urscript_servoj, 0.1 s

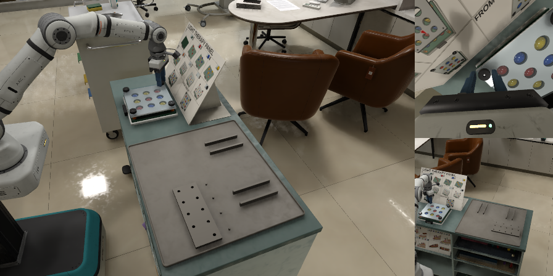R joints -24 48 63 0 69 52, 682 282 71, 1 0 -100, -47 -88 -1, 36. Torso joints 455. Base. Camera 613 -918 781, 18 73 -66, 97 -22 1
servoj([-0.4251, 0.8295, 1.0946, 0.0004, 1.2104, 0.9162])
rq_move(171)
set_torso([0.455])
set_base([0.000, 0.000, 0.0000])

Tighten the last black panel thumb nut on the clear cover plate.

servoj([-0.4240, 0.8271, 1.0977, 0.0037, 1.2110, 0.4253])
